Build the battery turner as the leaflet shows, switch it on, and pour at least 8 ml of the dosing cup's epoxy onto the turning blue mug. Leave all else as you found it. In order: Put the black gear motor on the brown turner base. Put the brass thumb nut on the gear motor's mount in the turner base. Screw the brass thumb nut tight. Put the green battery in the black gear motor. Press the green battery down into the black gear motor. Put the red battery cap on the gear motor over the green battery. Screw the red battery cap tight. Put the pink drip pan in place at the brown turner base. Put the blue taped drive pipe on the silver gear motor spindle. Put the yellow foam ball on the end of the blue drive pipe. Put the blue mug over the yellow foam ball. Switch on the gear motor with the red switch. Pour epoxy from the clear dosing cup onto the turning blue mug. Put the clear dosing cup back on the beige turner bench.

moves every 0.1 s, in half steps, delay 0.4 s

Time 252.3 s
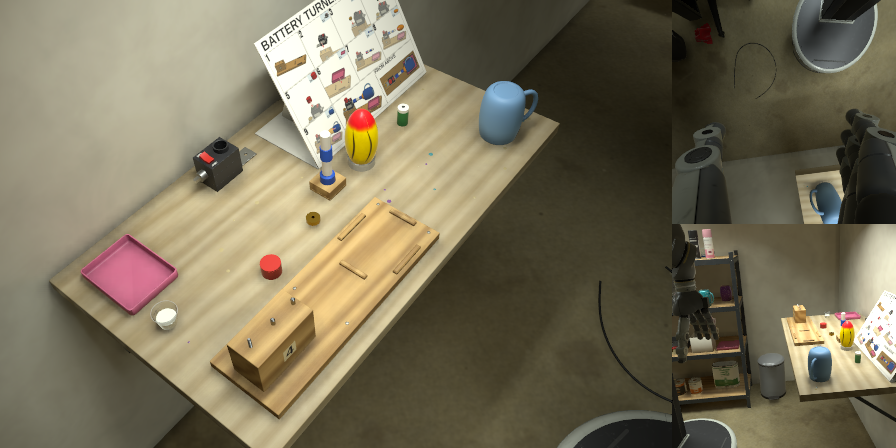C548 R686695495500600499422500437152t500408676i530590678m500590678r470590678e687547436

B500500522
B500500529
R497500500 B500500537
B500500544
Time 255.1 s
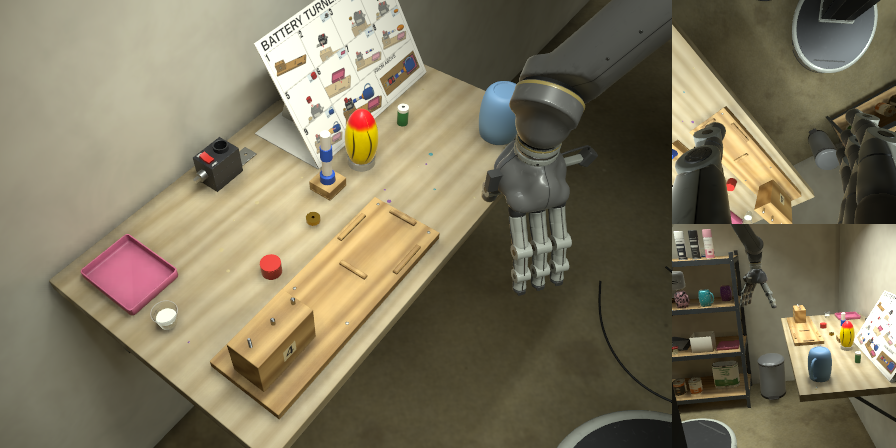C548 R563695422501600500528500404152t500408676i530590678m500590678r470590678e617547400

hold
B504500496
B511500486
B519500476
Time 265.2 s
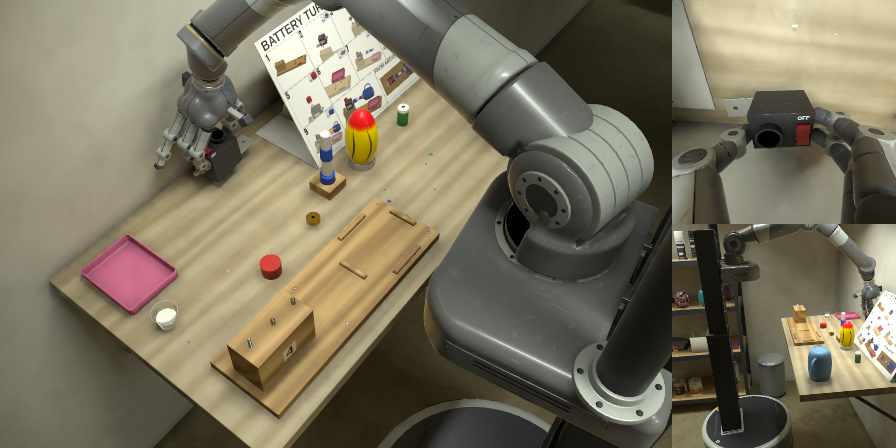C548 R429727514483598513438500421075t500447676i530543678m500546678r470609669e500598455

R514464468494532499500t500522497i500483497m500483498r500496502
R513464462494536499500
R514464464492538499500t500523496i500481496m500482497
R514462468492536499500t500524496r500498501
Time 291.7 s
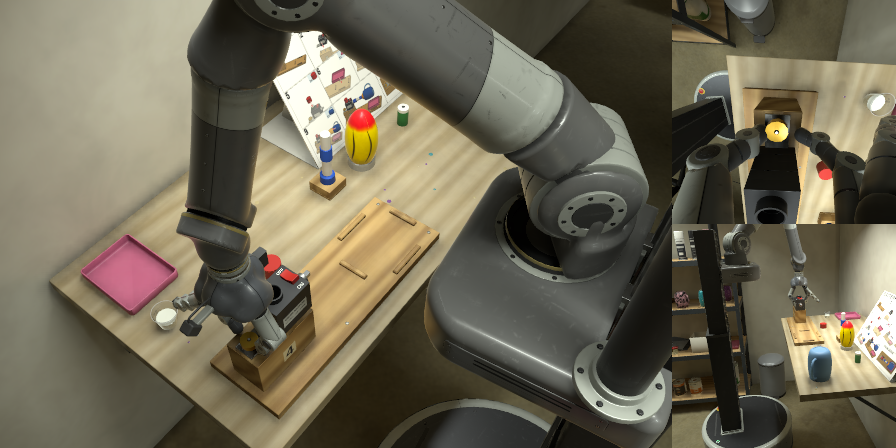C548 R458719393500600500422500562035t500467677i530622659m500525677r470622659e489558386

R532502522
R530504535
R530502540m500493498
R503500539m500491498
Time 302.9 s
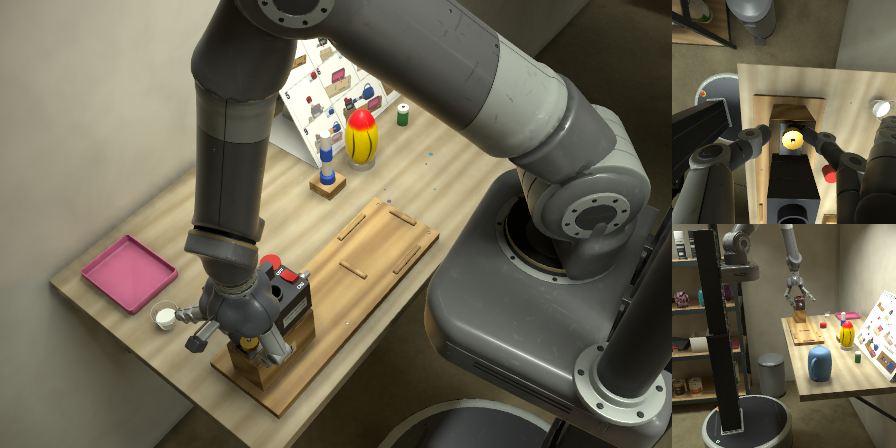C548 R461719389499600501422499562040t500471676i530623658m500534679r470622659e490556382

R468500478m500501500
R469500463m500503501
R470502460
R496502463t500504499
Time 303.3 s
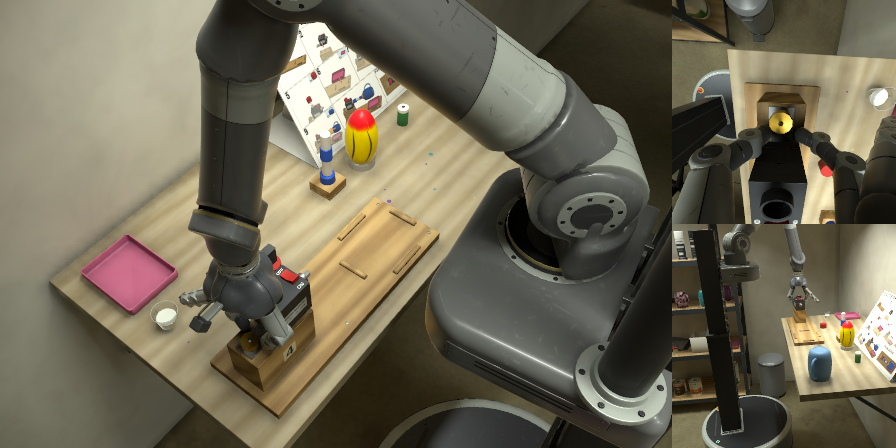C548 R460719396499600501422499562031t500471676i530623658m500525677r470622659e490557388

R530500469
R540498491
R534500518
R533504533m500495499
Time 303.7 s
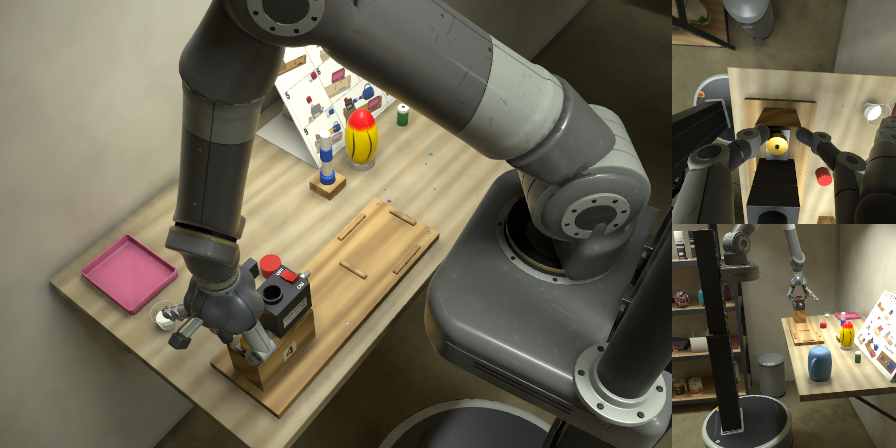C548 R454720389500600501422499562034t500469676i530623658m500527678r470622659e489559383

R532502539m500492498
R505498538m500490498
R475498534m500490498
R462502509m500497499
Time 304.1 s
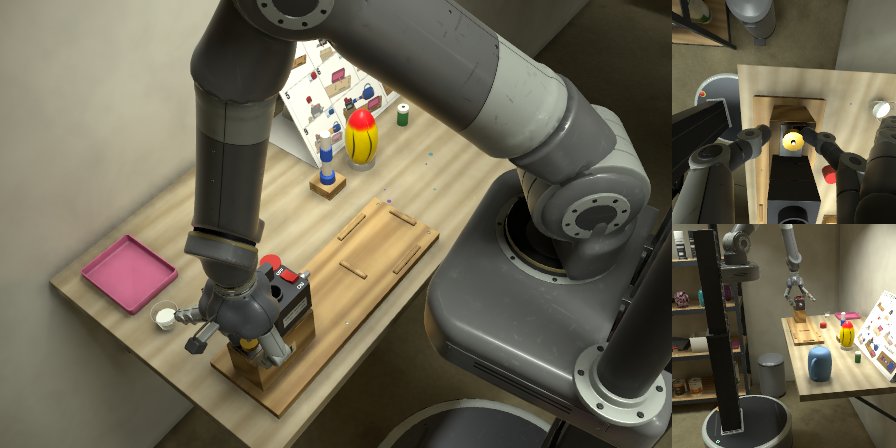C548 R461719389499600501422498562040t500471676i530623658m500534679r470622659e490556382

R468502478m500501500
R469500463m500503501
R468500461
R494502463
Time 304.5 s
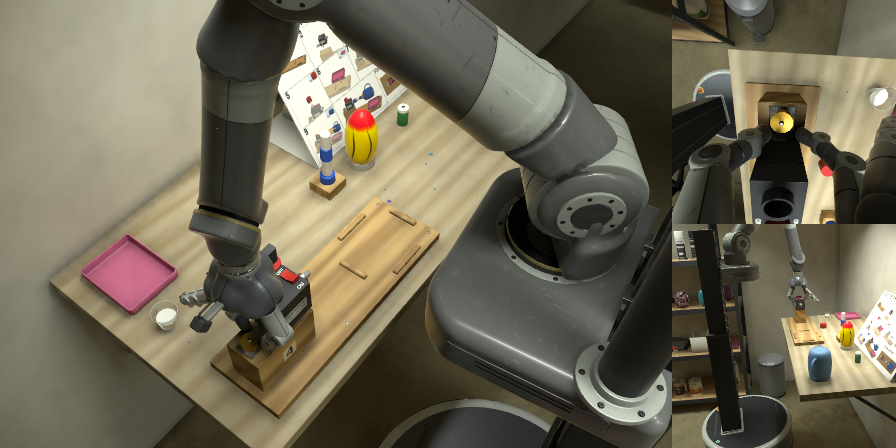C548 R460719396499600501422499562031t500471676i530623658m500525677r470622659e490557388

R526500464
R528498478
R511498492
hold
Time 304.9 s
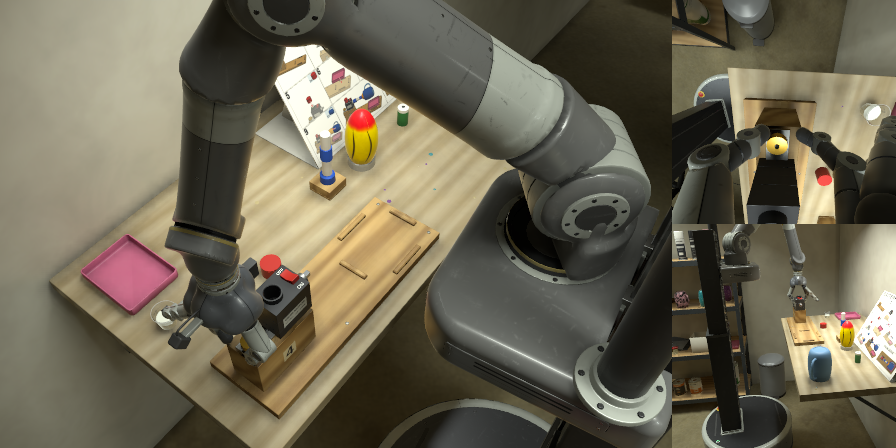C548 R454719389500600501422499562034t500470676i530623658m500527678r470622659e489558383

R502502499m500493498
R506500501m500493498
R515500514m500492498
R525502529m500490497
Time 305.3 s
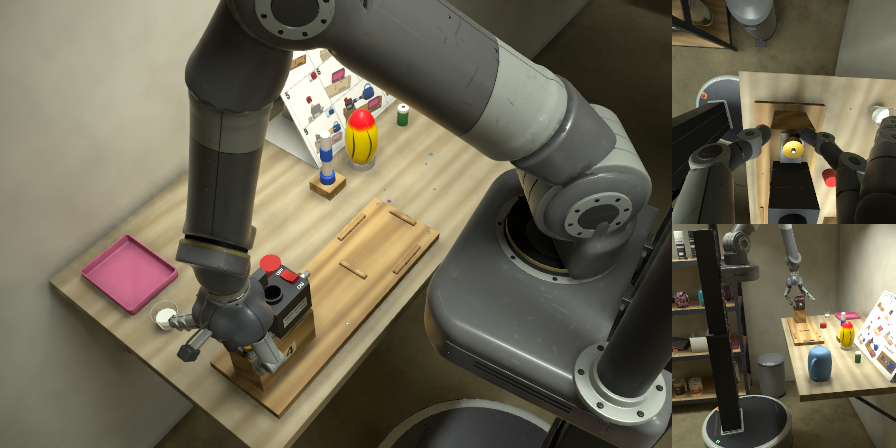C548 R458719385499600501422499562038t500471676i530623658m500532679r470622659e490557379

R535502536m500490497
R534502538m500489497
R506502537m500486497
R474502533
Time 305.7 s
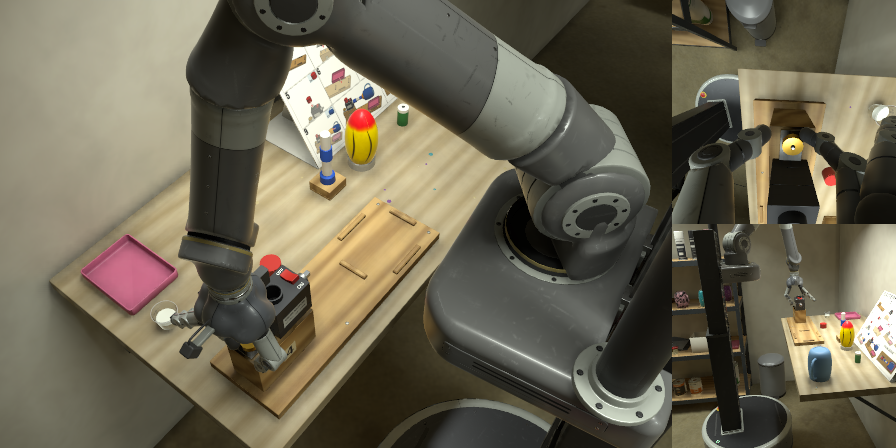C548 R459719387499600501422499562038t500471676i530623658m500532679r470622659e490557380

R462502509m500495499
R465500481m500504501
R466498465t500501500m500506502
R468498461m500506502
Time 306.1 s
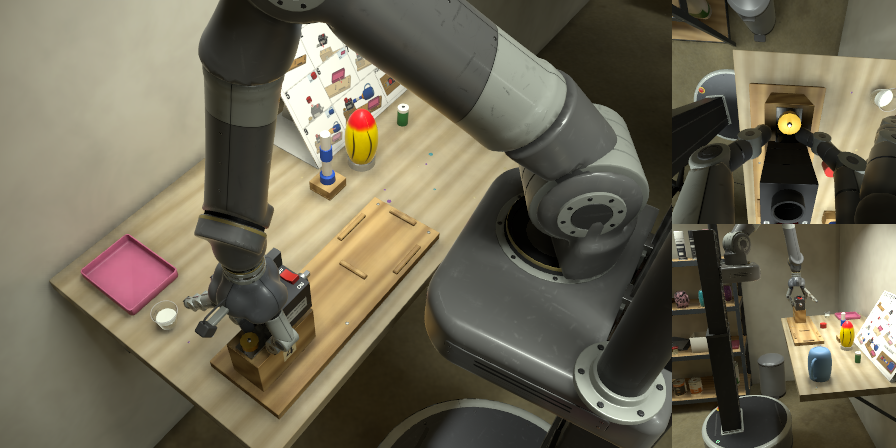C548 R462720395499600501422499562029t500471676i530623658m500523677r470622659e491556387

R496498463t500505499
R531498468
R540498494t500502500
R529498521t500499500
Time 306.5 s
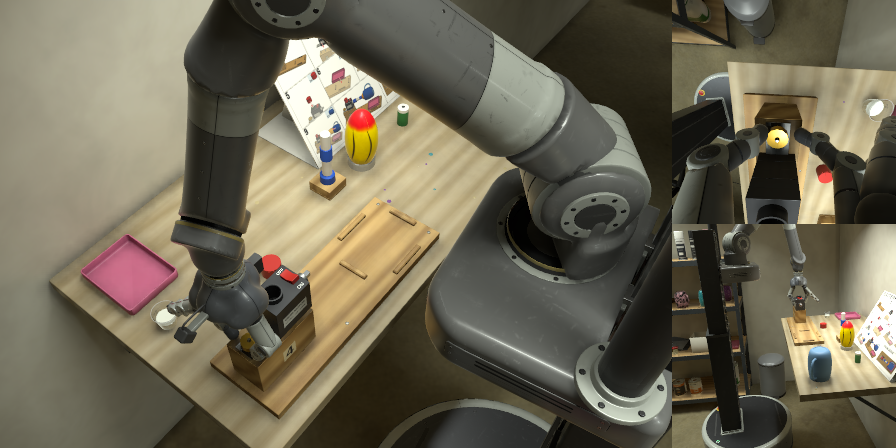C548 R455719391500600501422500562035t500467677i530623658m500525677r470622659e489558385

R528500534t500499500m500495499
R531500537m500493498
R505498538m500491498
R474500533m500492498
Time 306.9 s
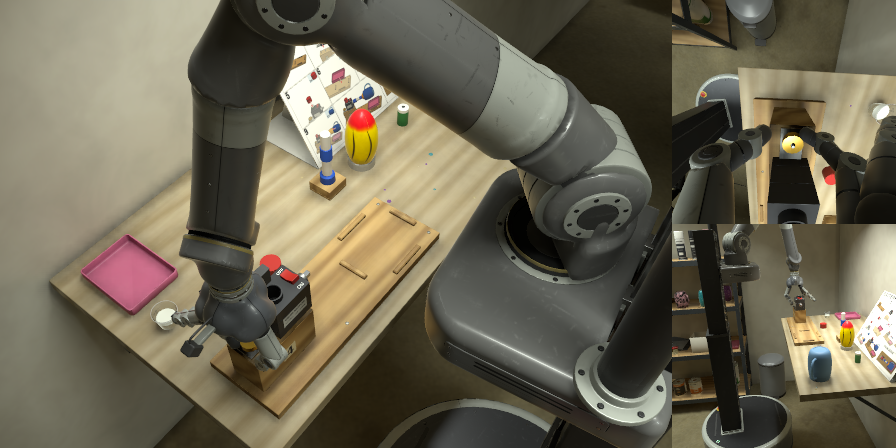C548 R460719387499600501422499562038t500471676i530623658m500532679r470622659e490557381

R461502507m500498500
R466502480m500501500
R470500465m500502501
R471502462t500505499
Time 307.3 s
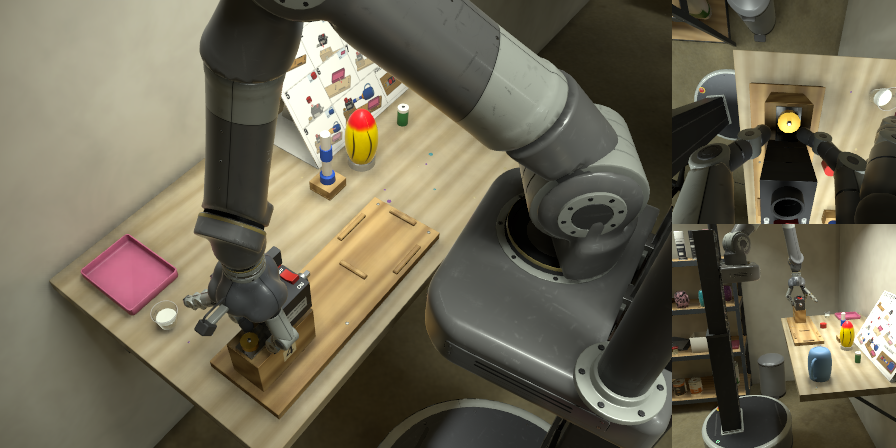C548 R462719395499600501422499562033t500470676i530623658m500526678r470622659e491556387

R496502463t500506499
R533498470t500503500
R543496495t500501500i500502498
R535498522
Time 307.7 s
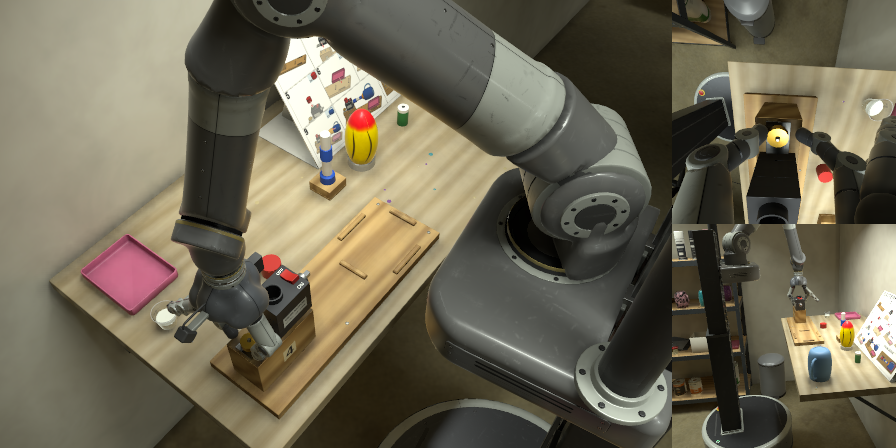C548 R456719391500600501422499562036t500467676i530623658m500526678r470622659e489558385

R530502535m500495498
R528500537m500491498
R505498538m500490497
R472500534m500493498
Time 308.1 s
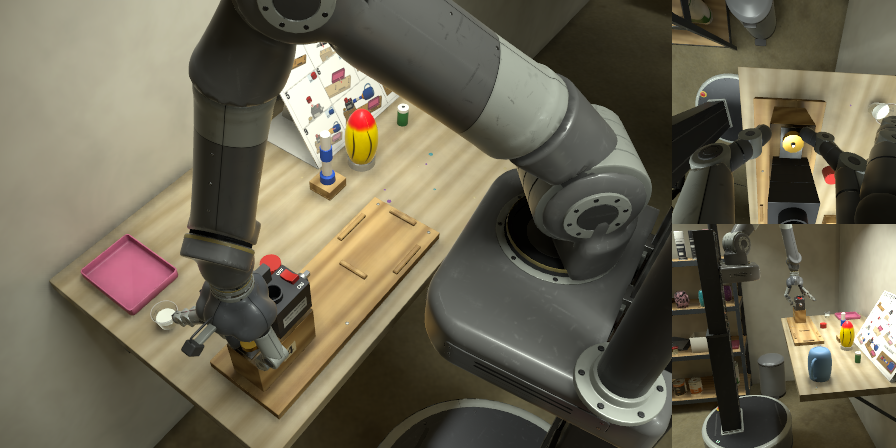C548 R460719387499600501422498562039t500471676i530623658m500533680r470622659e490557381

R461502507m500498499
R466502480m500501501
R466498462m500502501
R466498458m500502501
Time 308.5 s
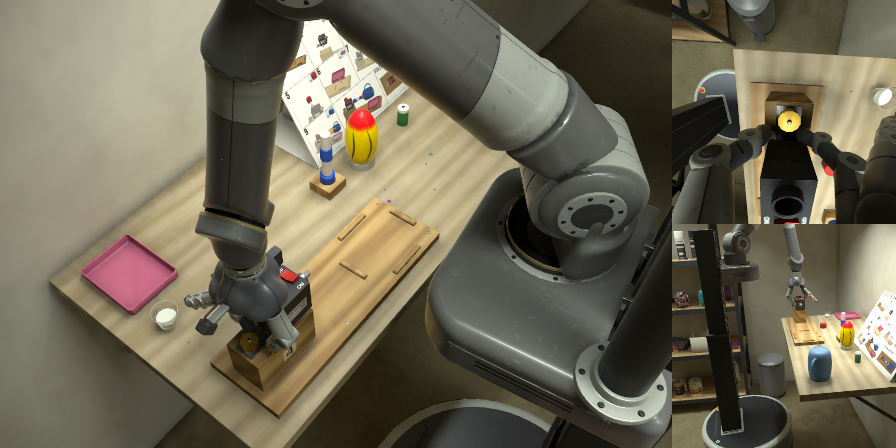C548 R462719395499600501422499562032t500471676i530623659m500526678r470622659e491556388

R493498461t500505499
R530498467
R543498495t500501500
R536500524
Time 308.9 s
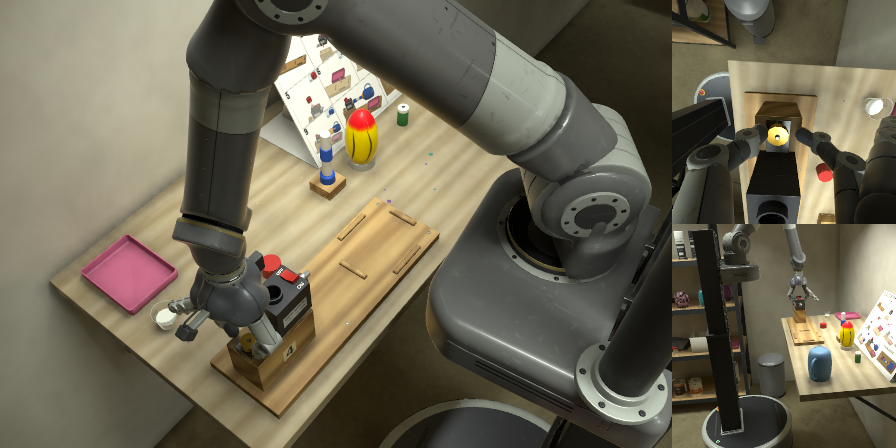C548 R456719391500600500422500562036t500467677i530623659m500526678r470622659e489558385

R534504538
R536504545m500493499
R505500538m500491498
R470502531
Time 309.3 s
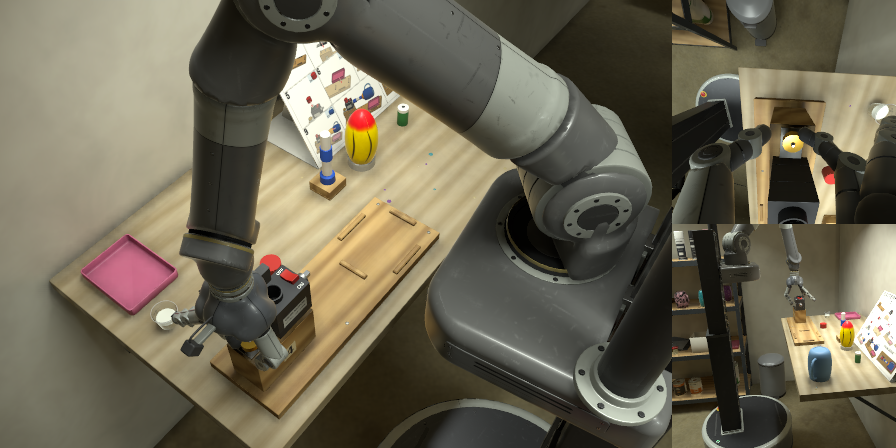C548 R460718387499600501421498562037t500471676i530623659m500531679r470622659e490556381

R459504504m500498499
R466502480m500501500
R468498464
R464500455
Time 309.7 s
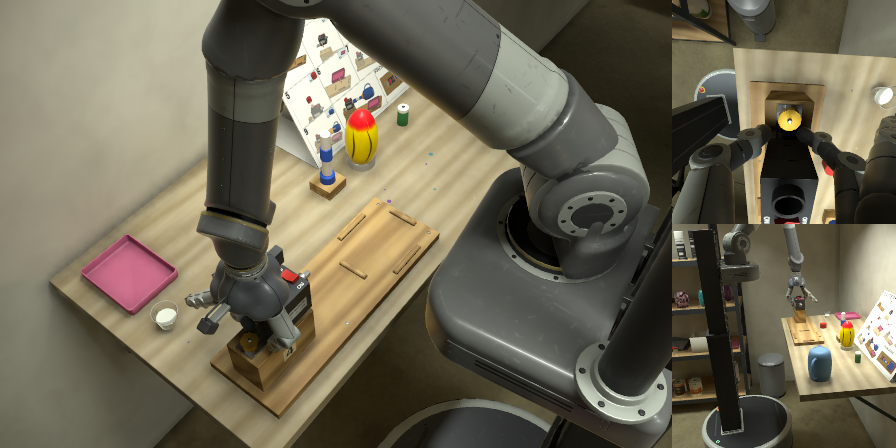C548 R463719395499600500422499562033t500471676i530623659m500527678r470622659e491556388

R493502459
R528500463t500504499
R530498477
Rt500500499
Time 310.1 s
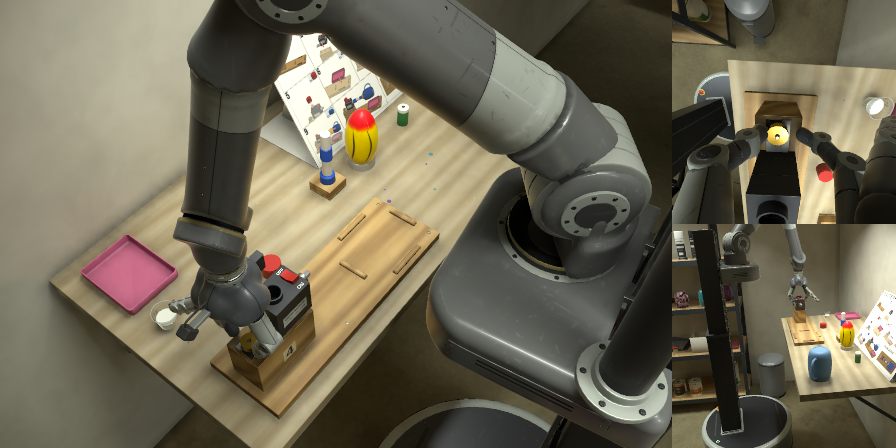C548 R456719391500600500422500562037t500467677i530623659m500527678r470622659e489558385

Rm500495499
Rt500499500m500493499
R506500501m500492499
R516500513
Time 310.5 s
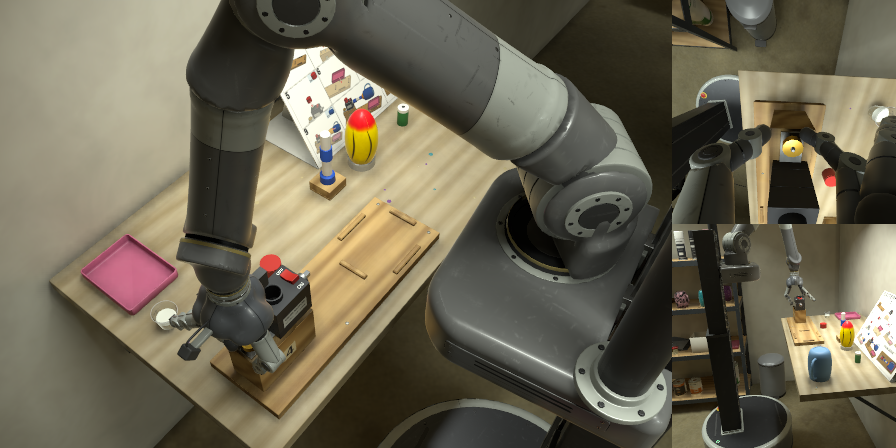C548 R459719385499600501422499562039t500471676i530623659m500533679r470622659e490557380

R528500529m500490498
R535502536
R536502541m500488497
R506500537m500486496
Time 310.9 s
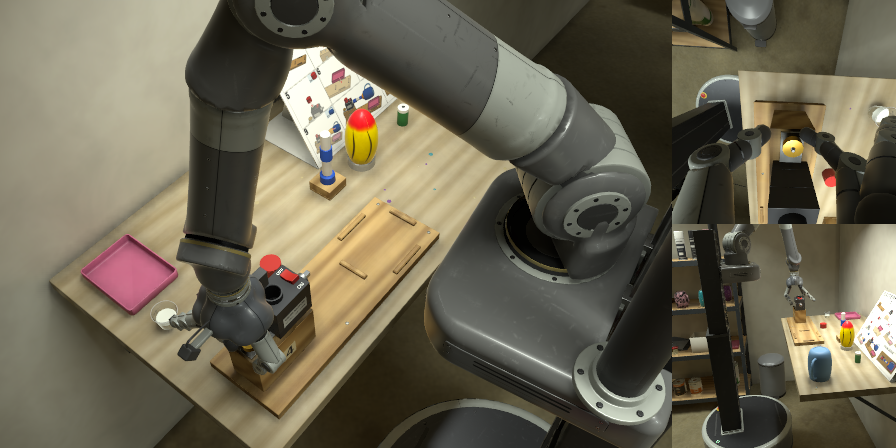C548 R459719385499600501422499562039t500470676i530623659m500532679r470622659e490557380

R475502534m500487496
R473504524m500494498
Rm500504501
Rt500501500m500507502
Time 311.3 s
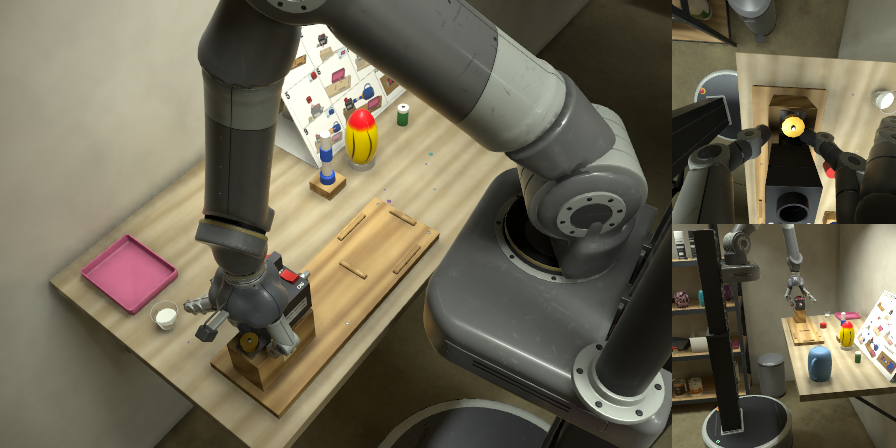C548 R464719393499600501422499562036t500470676i530623659m500529679r470622659e491556386

Rt500502500
Rm500504501
hold
R499500498500494500500t500502500
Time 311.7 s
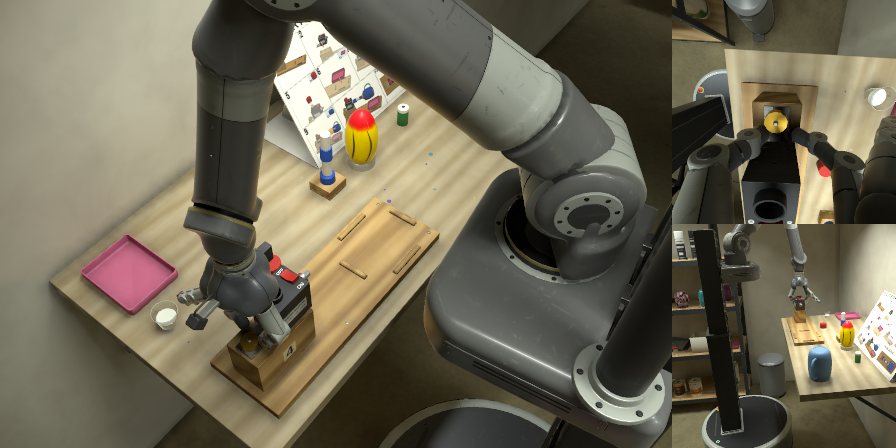C548 R460719397500600500422500562030t500469676i530623659m500522676r470622659e490557389

R498500494500484500500
R498500490500476500500
R500500486501472502500
R500500483501470502500
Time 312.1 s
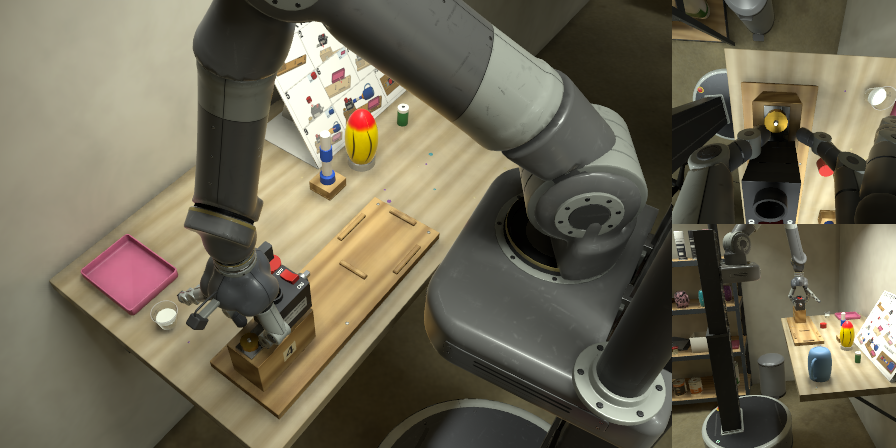C548 R460719397500600500422500562034t500470676i530623659m500527678r470622659e490557389

R499500481500470500500
R499500484500470500500t500505500i500502498m500493500r500502498
R499500488500474500500m500489500
R500500493500482500500t500505500
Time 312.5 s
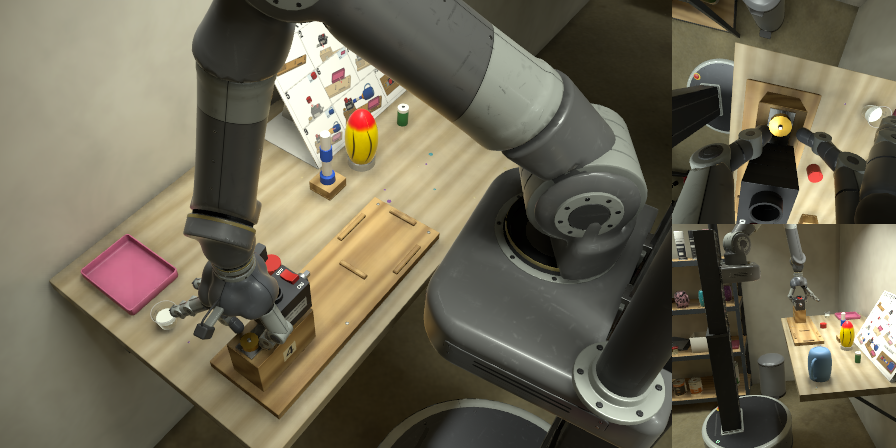C548 R460719394499600501411499546032t500471676i530623659m500527678r470622659e490557389

R501500494t500501500m500499500
Rt500510496i500500499m500485494r500501499
R502502496499500498500t500519492i500497502m500471486r500498502
R500500497499516498500t500525489i500494505m500461480r500494505
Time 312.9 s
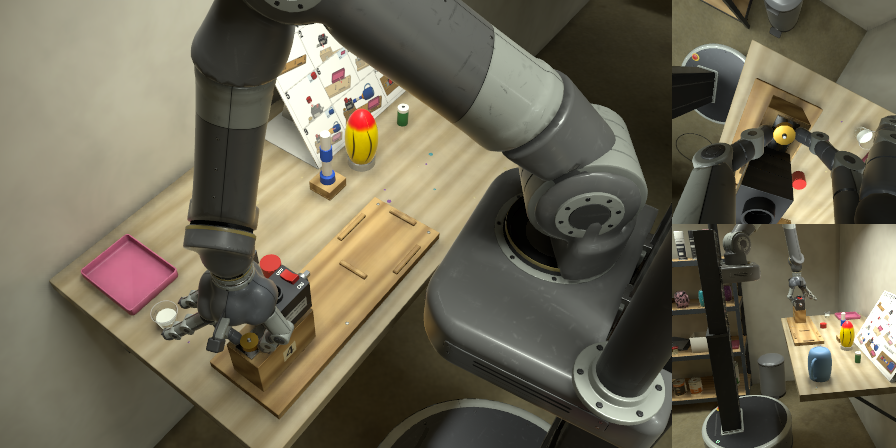C548 R459719392499600501404499527026t500474676i530622659m500524679r470622660e490557388

R500500497500546500500i500494505r500492506
R500500497500568500500t500525490i500495504m500461480r500491506
R500498497499576498500i500496503r500493505
R501498502499576498500i500496503r500492505
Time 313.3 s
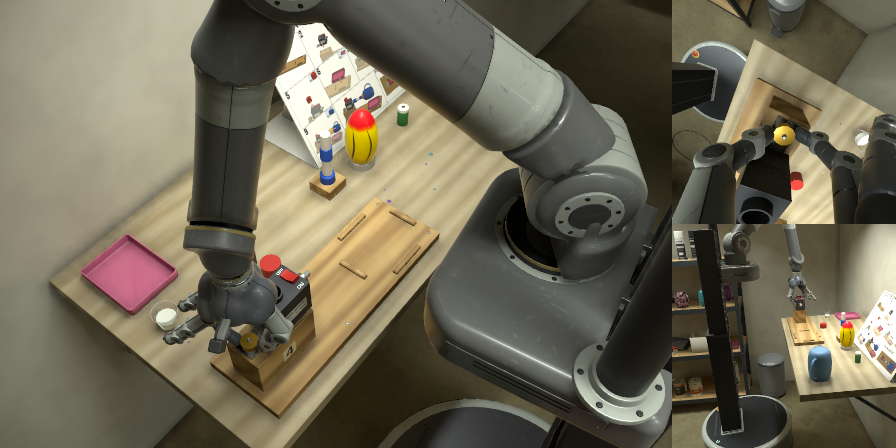C548 R459719392499600501404499526025t500476675i530617664m500524679r470620662e490557388

R501498502500574500500r500492505
R503498500500558500500
R504498502499528498500t500523490i500499501r500495503
Rr500496502
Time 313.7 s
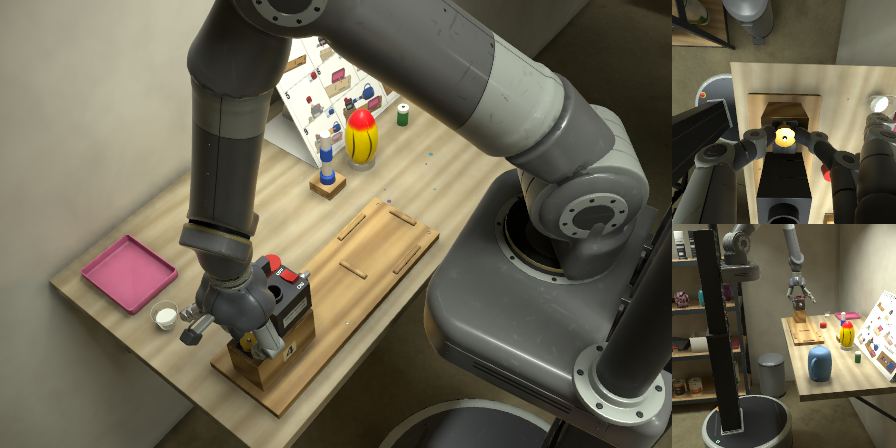C548 R459720391500600501428499570021t500478675i530611668m500522678r470610668e490557384

hold
hold
R508498504t500512496m500479492
R508494504t500499500i500501499m500499500r500502499
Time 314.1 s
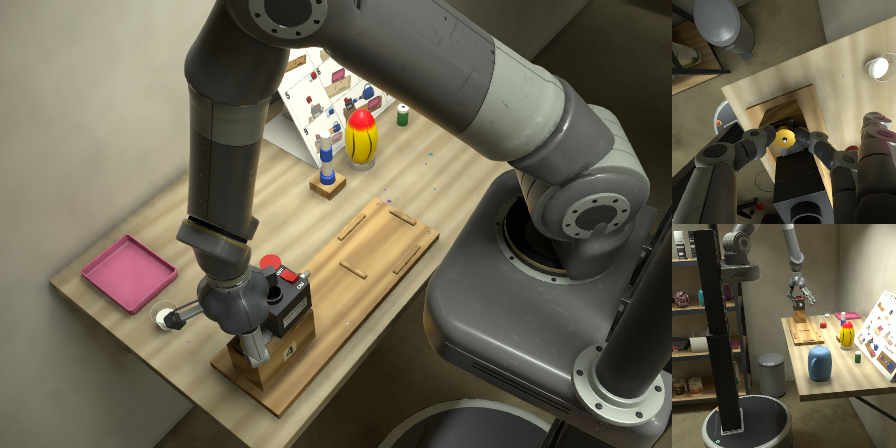C548 R458719390499600501454499589022t500477675i530608670m500523678r470602673e490557381

Rt500498500m500501500
R507494503t500497500m500503500
R503488500500498500500t500497499i500503498m500504499
R500476500500492500500t500492500i500508495m500507499r500507496
R498456501500486500500i500514490m500507499r500515491
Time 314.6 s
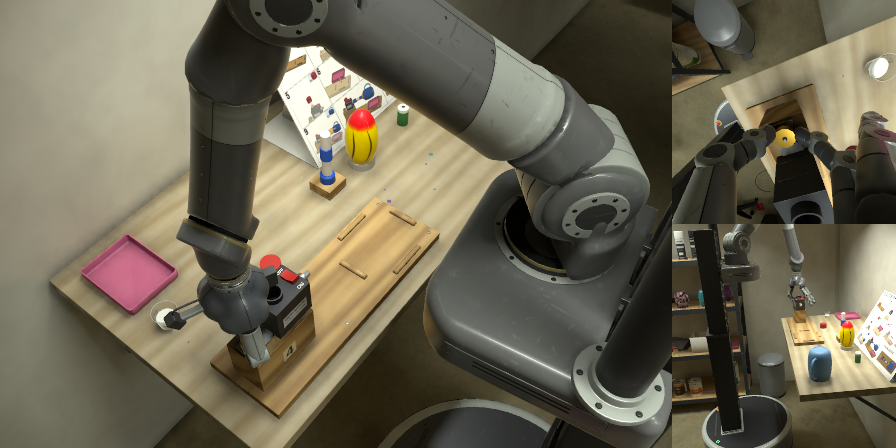C548 R458719390499600501454499589024t500476676i530606671m500523679r470600674e490557381

R501442502502482499500i500511492m500505500r500515490
R501436502502480499500t500496500i500514489m500502500r500513491
R502438499499480498500r500510492
R501452502499484498500i500511491r500507494
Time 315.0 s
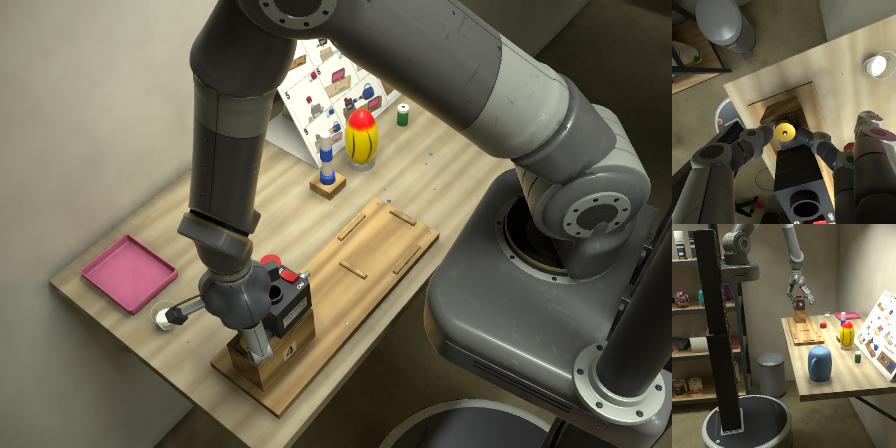C548 R459716391499600500452499588032t500472675i530604673m500528678r470603673e492555381

R501468502500488500500i500509492r500504496
R500484500i500505496r500503497
Ri500505496r500504497
Ri500503497
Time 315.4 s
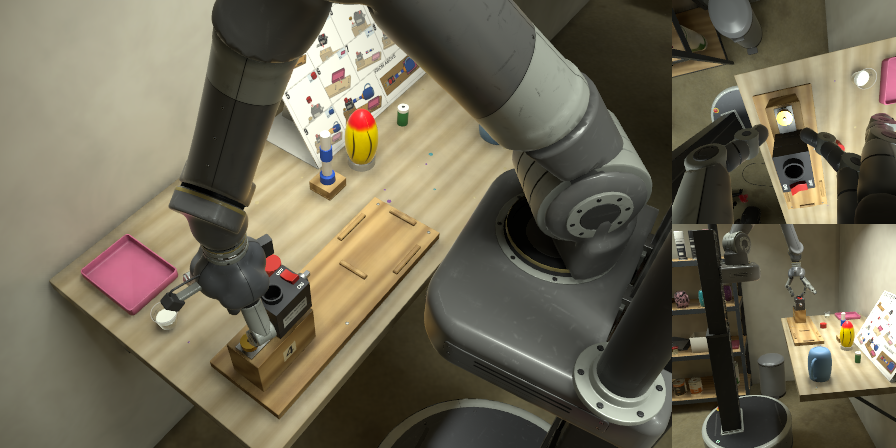C548 R459703391499600500440499580043t500466676i530617664m500532678r470620661e502546379

Rr500503497
R501498502
R504490509500504500500i500503497
R509480520500510500500
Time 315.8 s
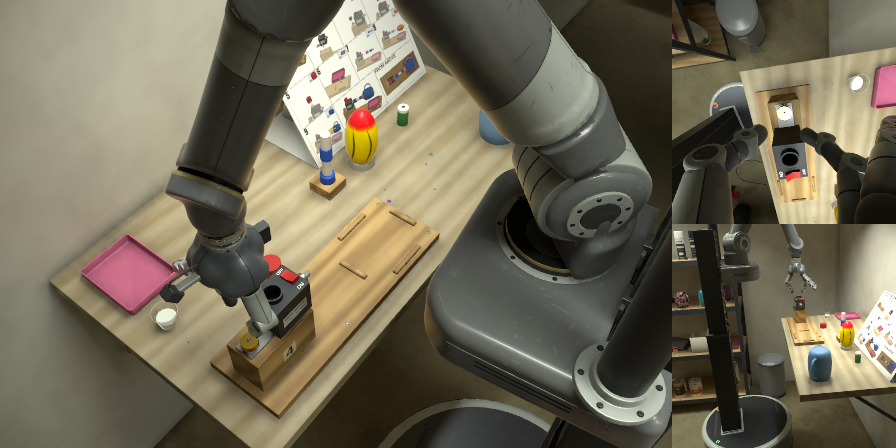C548 R459698391499600501436499576043t500466675i530623658m500532678r470622660e506543380

R517464539500520500500
R526452555500528500500
R533454568500532500500
R535464578500534497500
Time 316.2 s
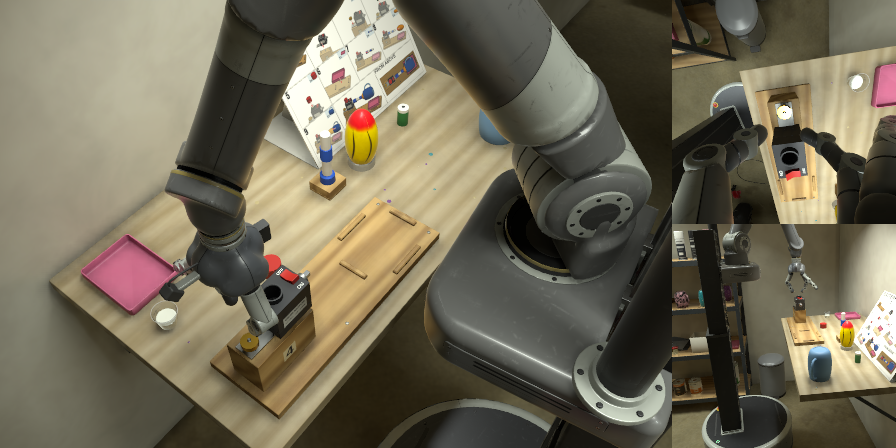C548 R459697392499600501437499577043t500466675i530622659m500532678r470625657e506543380

R537478589500536497500
R540492596500538500500
R543500597500538500500
R542502595502538499500e492504527
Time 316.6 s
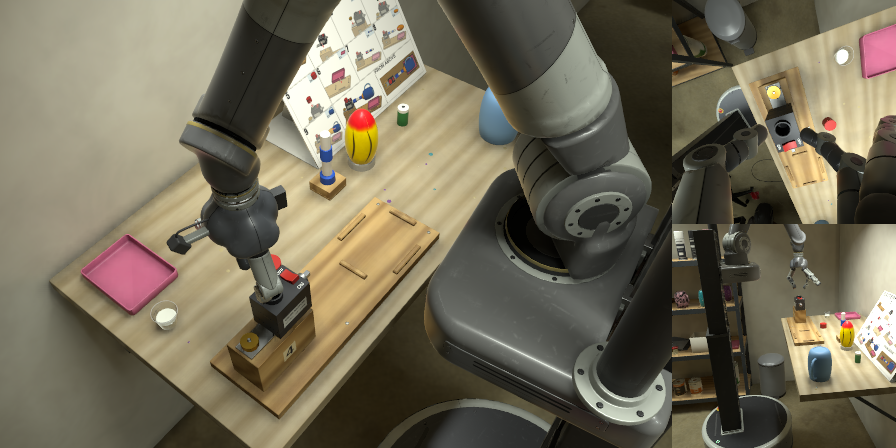C548 R465688403499600501453499588043t500466675i530622659m500532678r470625657e515537383

R542502595502536499500e491506528
R543500597500536500500e492508535
R545500600500538500500e493510539
R545498600502538499500
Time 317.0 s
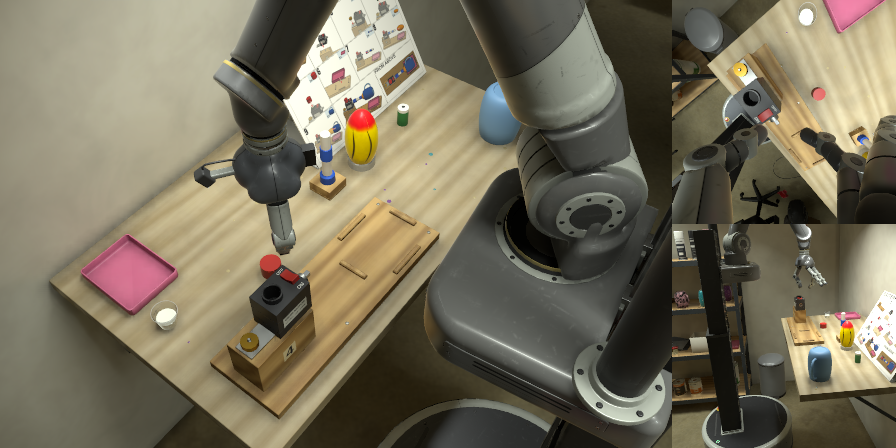C548 R473686423499600500480500598043t500466675i530622659m500532678r470625657e518536390

R545500596502538499500
R544502594502536499500
R546502597502536499500
R545502600500538500500
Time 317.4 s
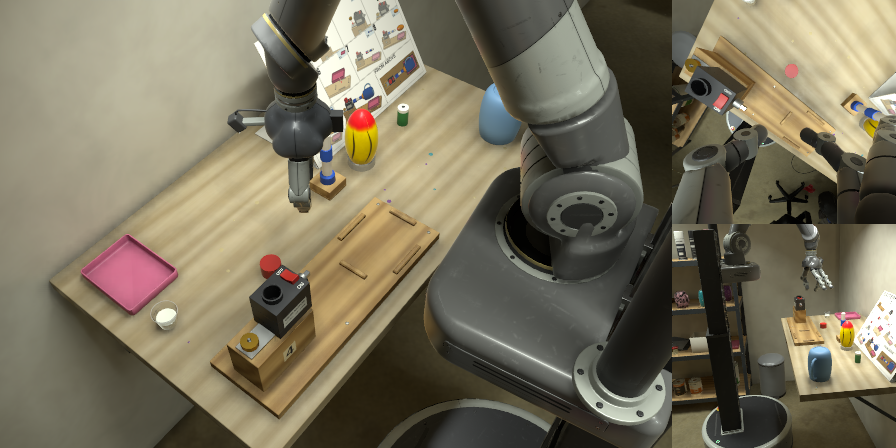C548 R483686445500600500508500600043t500466675i530622659m500532678r470625657e517537398

R544500598501538502500
R541500598503536500500
R541498598502538499500
R541500598502538499500
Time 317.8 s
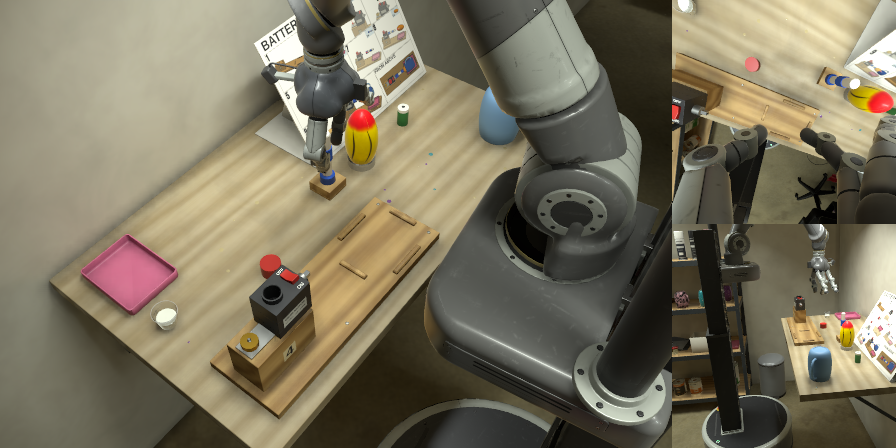C548 R493686466501600500536500593043t500466675i530622659m500532678r470625657e514541408

R540508596502536499500
R541516593501536502500
R538530586501538502500
R537544581502538499500
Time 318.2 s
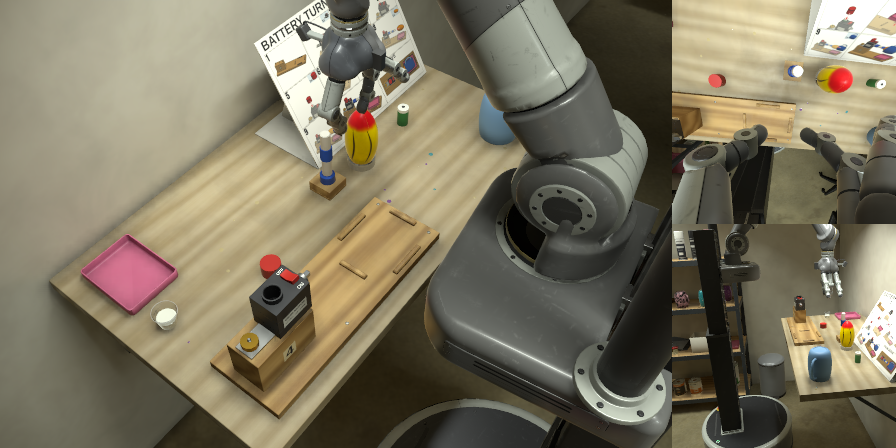C548 R502686488501600500562500579043t500466675i530622659m500532678r470625657e512547420

R536554580503536500500
R536560580503536500500
R537562577503538500500
R535564575503538500500
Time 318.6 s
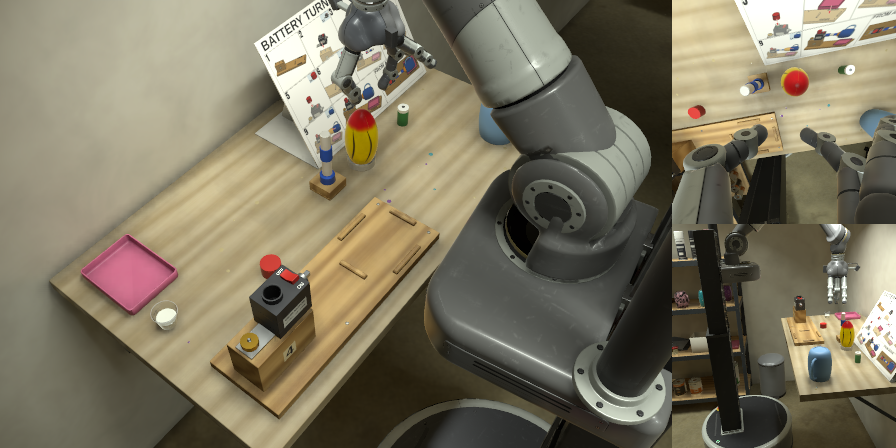C548 R511690509501600499582500558043t500466675i530622659m500532678r470625657e509557434

R533566575503536500500
R531566576503536500500
R533564575503536500500
R532560570503534500500
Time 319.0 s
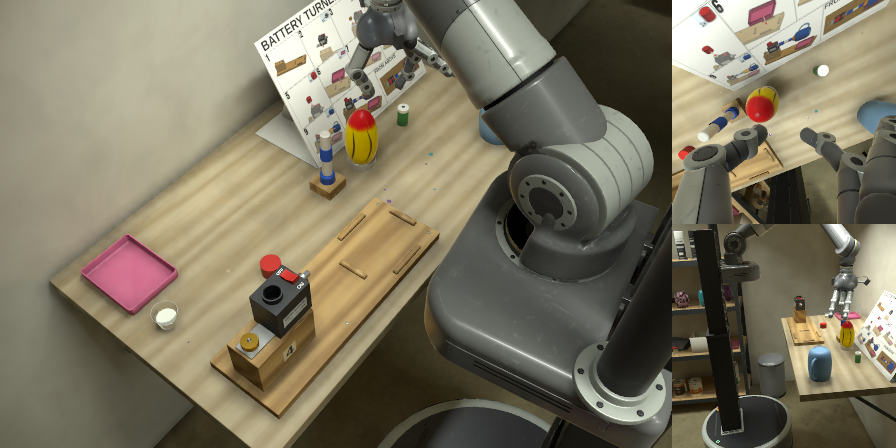C548 R519702526501600499595499533043t500466675i530622659m500532678r470625657e508574449

R527552557503528500500
R519542541503520500500
R508528521503510500500
R500516507503504500500
